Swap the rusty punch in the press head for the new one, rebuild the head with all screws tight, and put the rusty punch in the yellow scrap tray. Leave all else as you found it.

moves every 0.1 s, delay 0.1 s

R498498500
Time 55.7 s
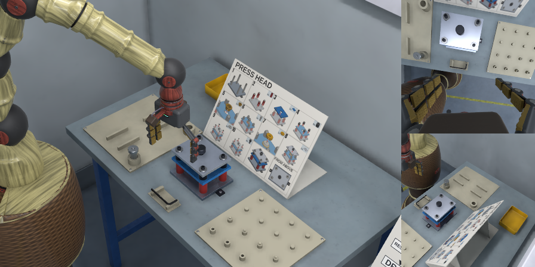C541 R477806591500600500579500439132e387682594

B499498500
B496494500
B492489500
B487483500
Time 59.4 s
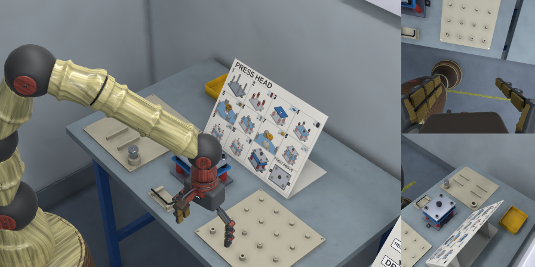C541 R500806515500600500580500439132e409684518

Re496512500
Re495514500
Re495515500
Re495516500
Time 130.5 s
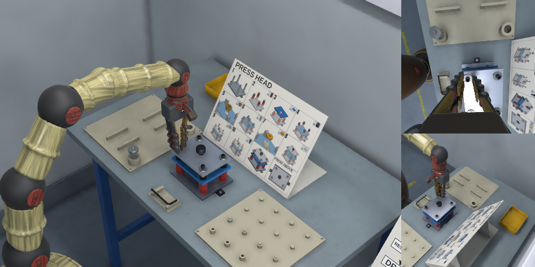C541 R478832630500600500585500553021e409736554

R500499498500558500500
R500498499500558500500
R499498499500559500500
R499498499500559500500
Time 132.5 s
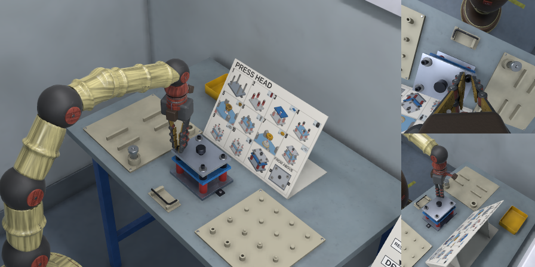C541 R477832630500600500409500541013e409736554

hold
hold
R500499499500500500497
hold
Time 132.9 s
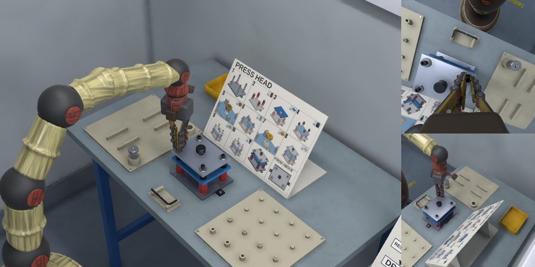C541 R477832630500600500409500542009e409736554

hold
R500499499501476500500
R500499498501452500500
R500499498500443500500
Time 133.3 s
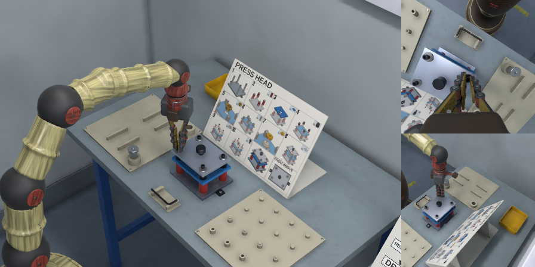C541 R477832630500600500402500519009e409736554

R500499498500442500500
R500499498500442500500
R500499498500442500500
R500499499500442500500
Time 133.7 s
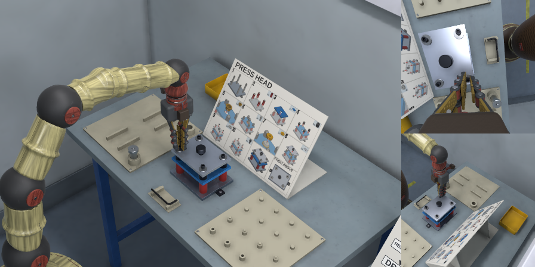C541 R477832629500600500422500437009e409736554

R500499499500442501500
R500499499500442501500
R500499499500442500500
R500499499500442500500
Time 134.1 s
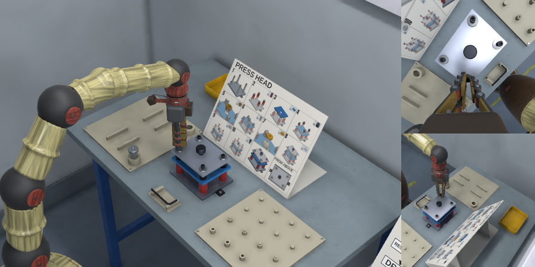C541 R477832629500600500498500400009e409736554

R500499499500442500500
R500499499500442501500
R500499499500442501500
R500499499500442500500
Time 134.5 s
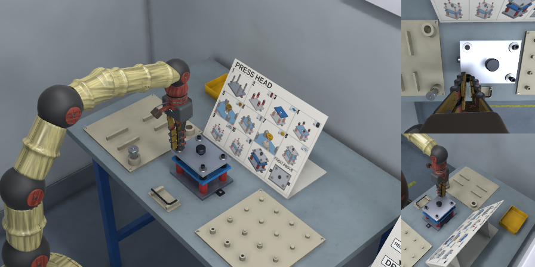C541 R478832629500600500575500434009e409736554

R500499499501442500500
R500499499500442500500
R499499499500442500500
R499499499500442500500
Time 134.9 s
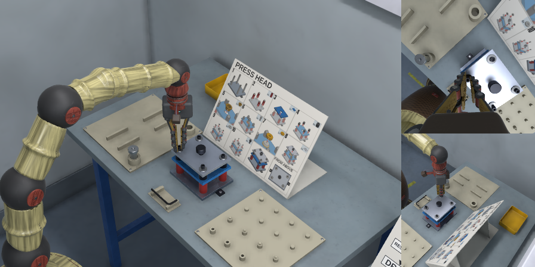C541 R478832630500600500599500515009e409736554

R499499499500443500500
R499499499500443500500
R499499499500442500500
R499499499500442501500
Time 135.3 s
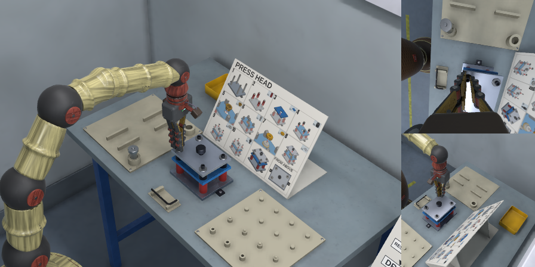C541 R477832630500600500553500585009e409736554

R499499499500442501500
R499499498500442500500
R499499498501446500512
R500499498500465500500
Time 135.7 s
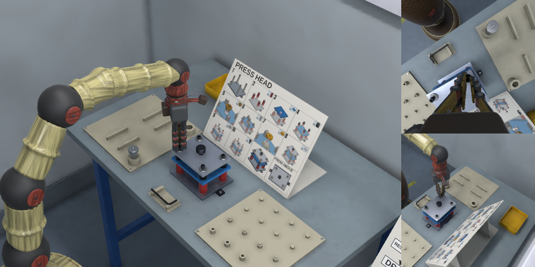C541 R477832630500600500469500595009e409736554

R500499498500486500500
hold
hold
R500499499500500500500
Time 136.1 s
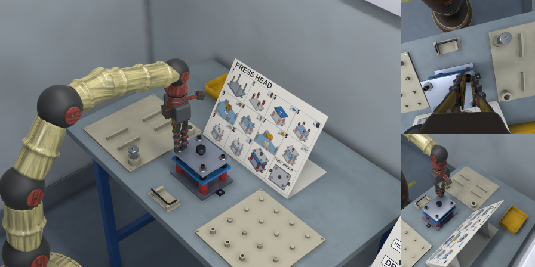C541 R477832630500600500449500586016e409736554

hold
hold
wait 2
R500498499500524500500
R500498499500549500500
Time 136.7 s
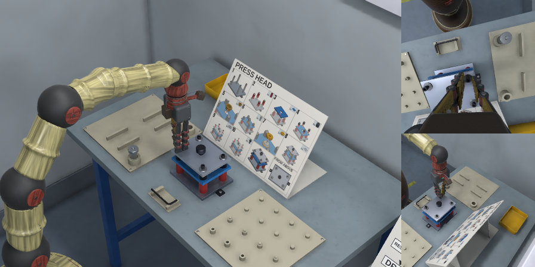C541 R477832630500600500449500586021e409736554

R500498499500558500500
R500498499500558500500
R500498499500558500500
R500499498500558499500
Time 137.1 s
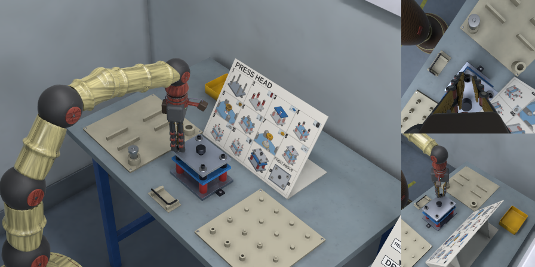C541 R477832630500600500525500597021e409736554

R500499498500558499500
R500498499500558500500
R500498499500558500500
R500499498500558500500
